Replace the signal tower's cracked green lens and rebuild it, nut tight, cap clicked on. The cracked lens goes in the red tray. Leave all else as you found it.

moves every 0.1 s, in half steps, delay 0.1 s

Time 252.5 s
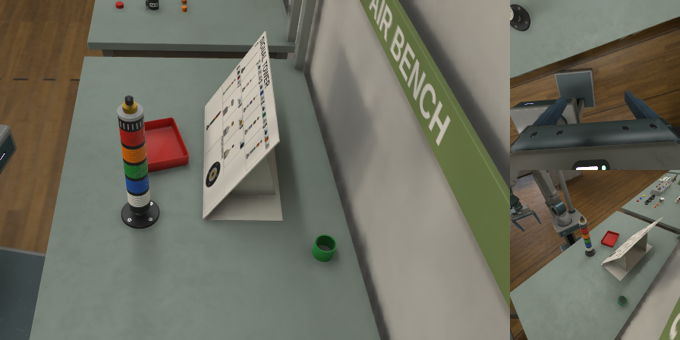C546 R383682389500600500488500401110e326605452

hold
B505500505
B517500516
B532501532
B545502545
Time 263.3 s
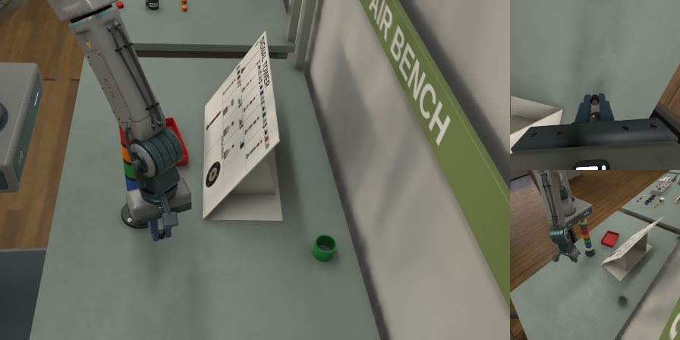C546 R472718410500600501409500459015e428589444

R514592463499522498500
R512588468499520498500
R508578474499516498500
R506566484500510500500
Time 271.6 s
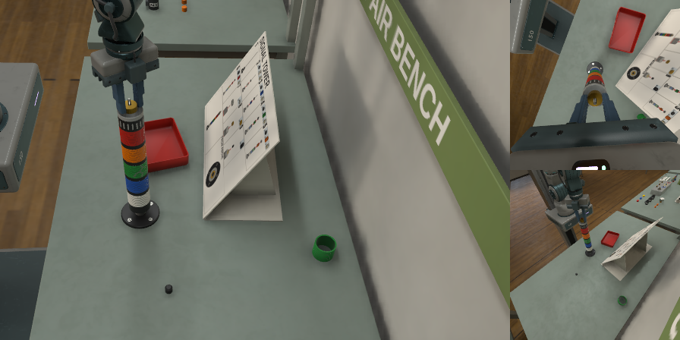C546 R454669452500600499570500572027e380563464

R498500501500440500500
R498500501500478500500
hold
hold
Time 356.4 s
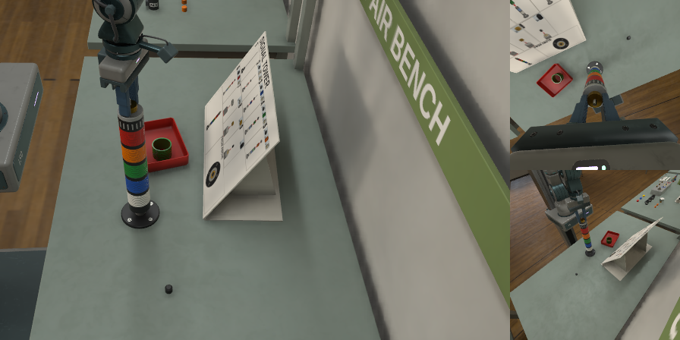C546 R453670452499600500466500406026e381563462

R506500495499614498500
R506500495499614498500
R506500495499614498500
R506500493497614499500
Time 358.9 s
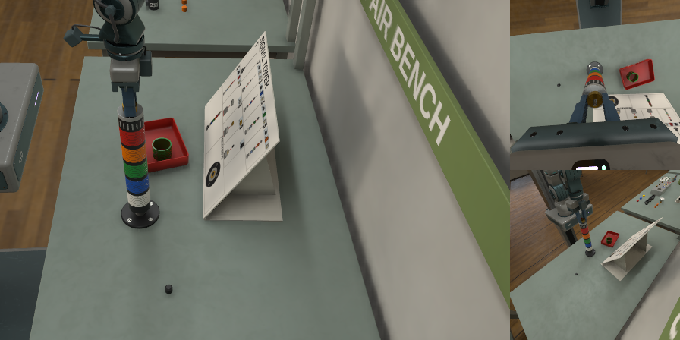C546 R454670452500600500488500599026e381563464

R500500496500418500500
R501500497500396500500
R500500500500388500500
R500500500500386500500
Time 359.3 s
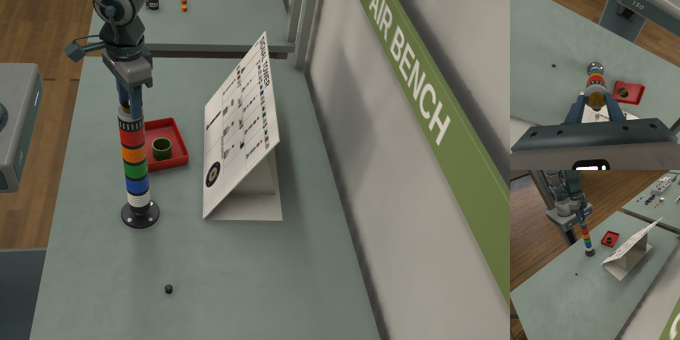C546 R454670452500600500434500575038e381563463

R500500500500386500500
R500500500500386500500
R500500500500386500500
R499500498500386500500
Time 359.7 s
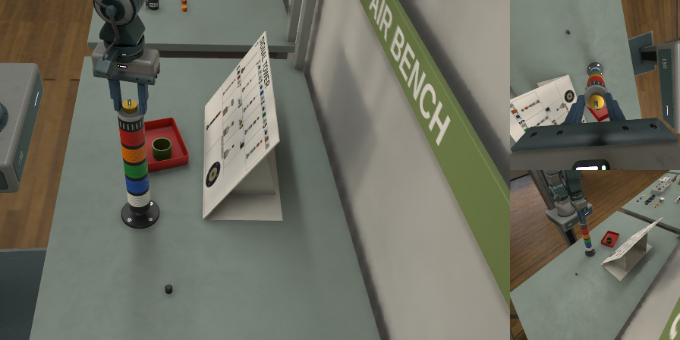C546 R454670452500600500400500501038e381563463

R499500498500386500500
R500500500500388500500
R501500502500388500500
R501500502500386500500
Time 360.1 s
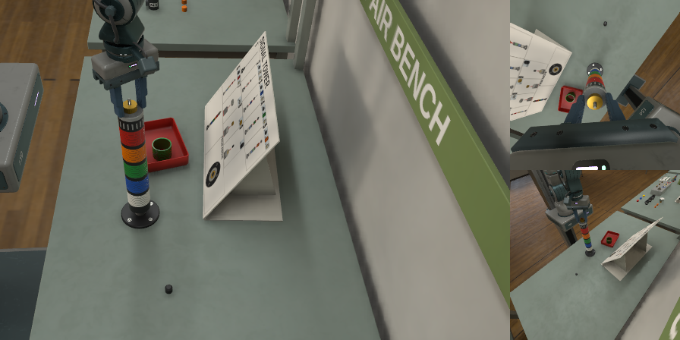C546 R454670452500600500432500427038e381563463

R500500500500386500500
R500500500500386500500
R500500500500386500500
R500500500500386500500
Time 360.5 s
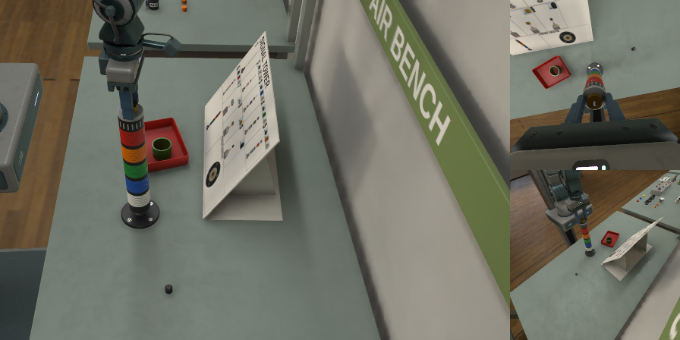C546 R454670452500600500509500400038e381563462

R500498500500388500500
R500498500500388500500
R500500500498386501500
R500500500498386501500
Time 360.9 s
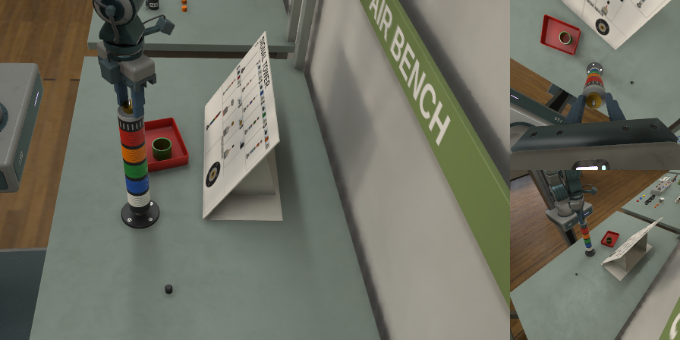C546 R454670452500600500580500440038e381563462

R500500500500386500500
R500500500500386500500
R500500500500386500500
R499500498500386500500
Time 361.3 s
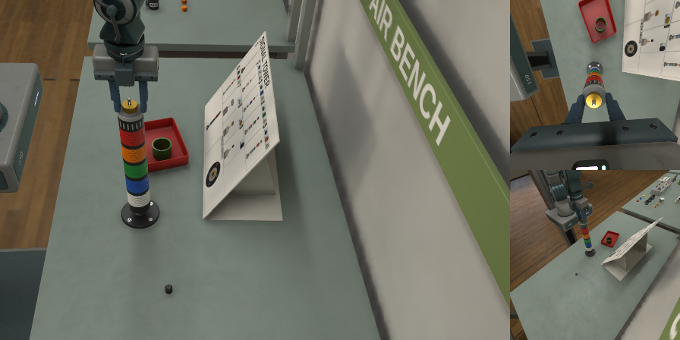C546 R454670452500600500598500519038e381563462

R500500500500388500500
R500500500500392500500
R500500500500408500462
R500500500500480500500
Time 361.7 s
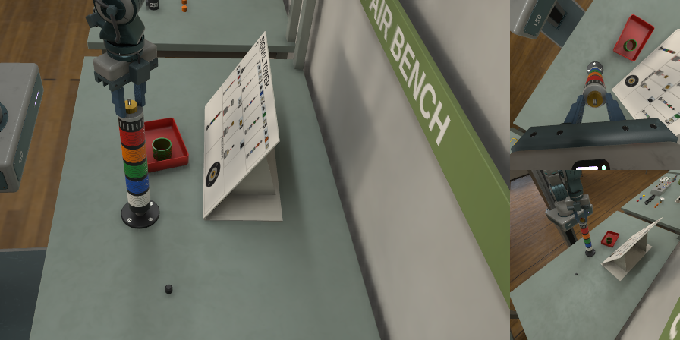C546 R454670451500600499555501584038e381563461

R499500498500558500500
R499500498500600500500
R500500500500612500500
R500500500500614500500
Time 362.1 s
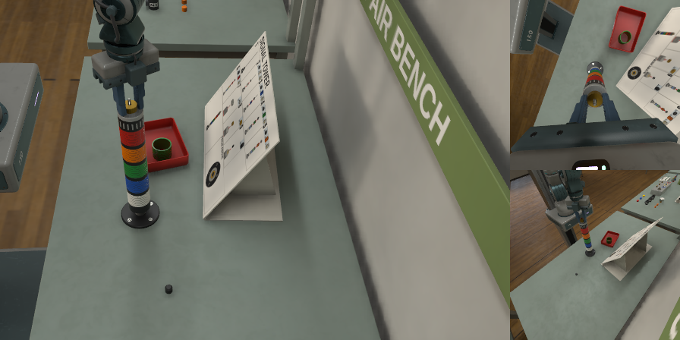C546 R454670451500600500583501555027e381563461

R500500500500614500500
R503500501500614500500
R503500501500614500500
R503500501500614500500
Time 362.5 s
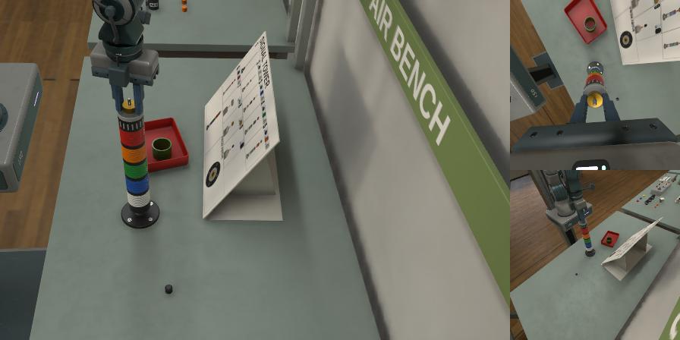C546 R453670451499600500597501475027e381563462

R504500500500614500500
R504500500500614500500
R506500499500614500500
R508500499500614500500
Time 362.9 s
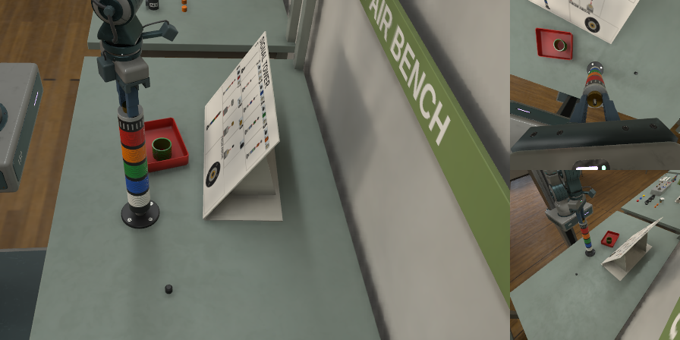C546 R453670452499600500546501411027e381563462

R508500499499614498500
R507500497499614498500
R507500497499614498500
R507500497499614498500
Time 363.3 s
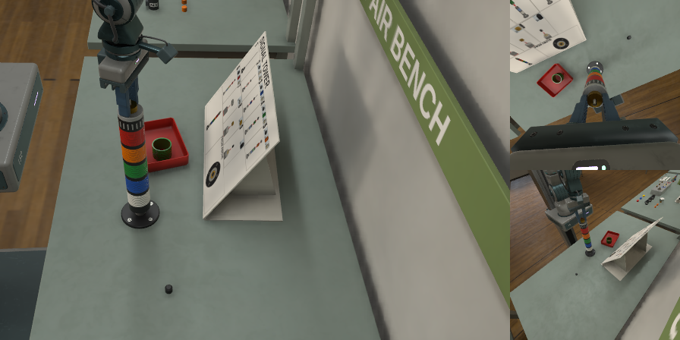C546 R453670452499600501465501406027e381563463

R508500494497614499500
R508500494497614499500
R506500493497614499500
R506500493499614498500
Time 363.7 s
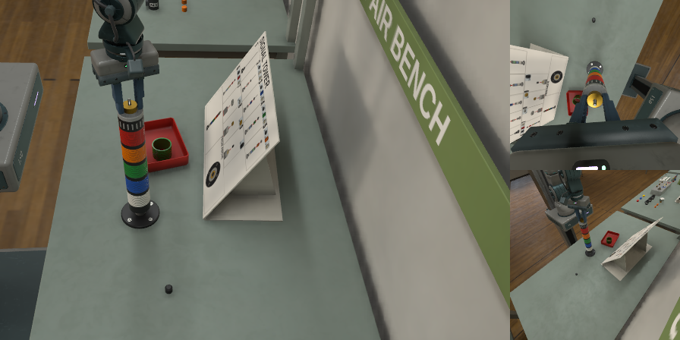C546 R453670453500600501407500463027e381563463

R506498493497614499500
R505500491498614501500
R503500492500614500500
R504500494500614500500
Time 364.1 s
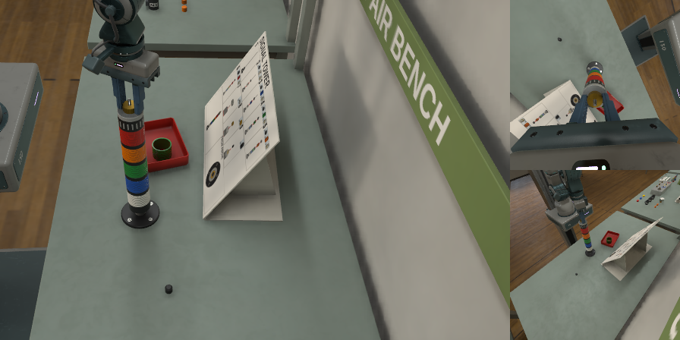C546 R454670453500600501410500544027e381563463

R502500495498612501500
R502500495498608501500
R500500496498598501500
R500500496500562500500
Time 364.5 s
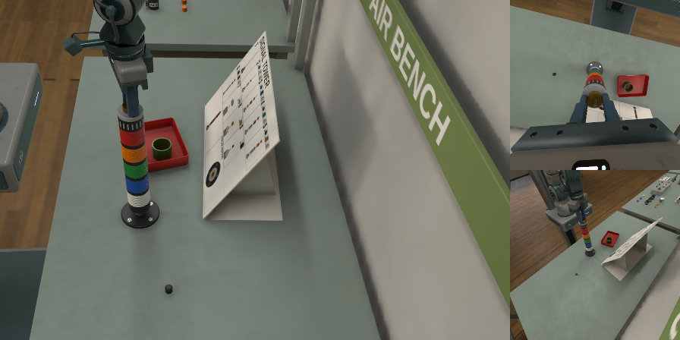C546 R454670452500600500469500595027e382563464

R500500496500524500500
hold
hold
R499500498500500500500
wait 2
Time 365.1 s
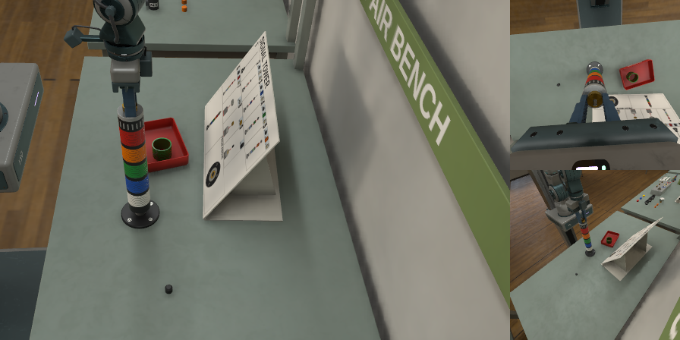C546 R454670452500600500488500599027e382563464

hold
R500500500
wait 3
R499500498500492500515
R499500498500458500511
R499500498500420500500
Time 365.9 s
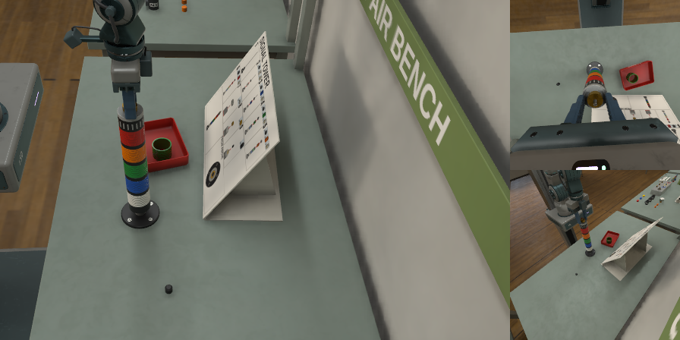C546 R454670452500600500482500598039e382563464

R499500498500396500500
R500500500500388500500
R500500500500386500500
R500500500500386500500
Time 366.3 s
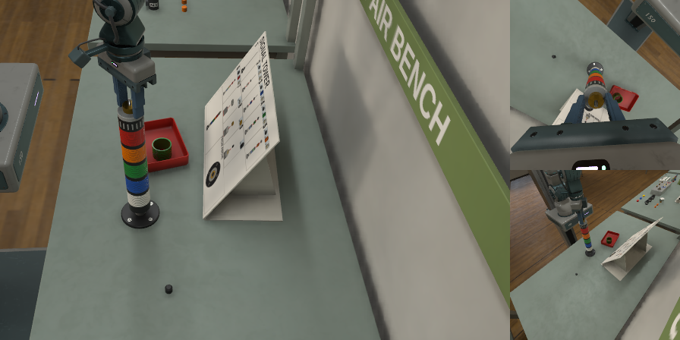C546 R454670452500600500419500559038e381563464

R499500498500386500500
R499500498500386500500
R500500500500388500500
R500500500500388500500
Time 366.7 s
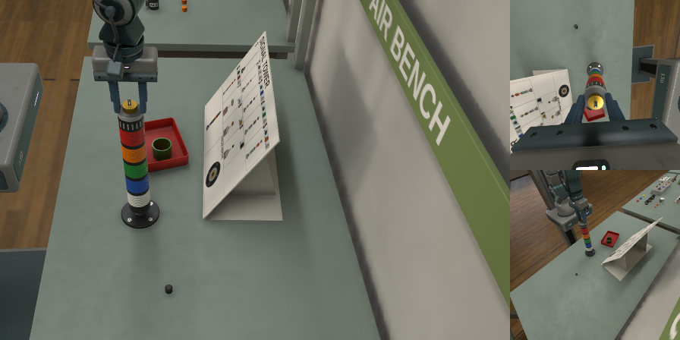C546 R454670452500600500402500480038e381563463

R500500500500386500500
R500500500500386500500
R500500500500386500500
R500500500500386500500
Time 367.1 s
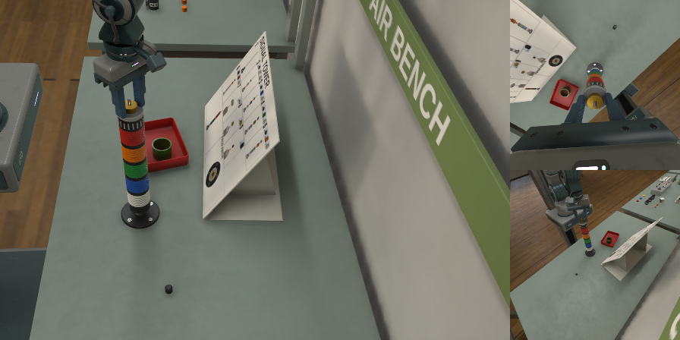C546 R454670452500600500449500414038e381563463

R500500500500386500500
R500500500500386500500
R500500500500386500500
R500500500500388500500
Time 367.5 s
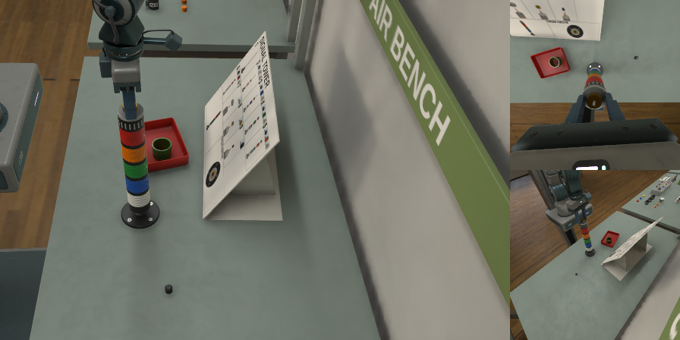C546 R453670452500600500530500405038e381563462

R500500500500388500500
R502500499500386500500
R502500499500386500500
R500500500500386500500
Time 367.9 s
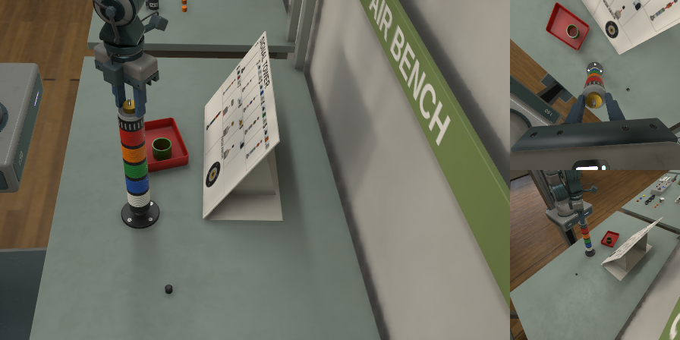C546 R454670451500600500591501458038e381563462

R500500500500386500500
R500500500499386498500
R500500500499388498500
R498500501500388500500
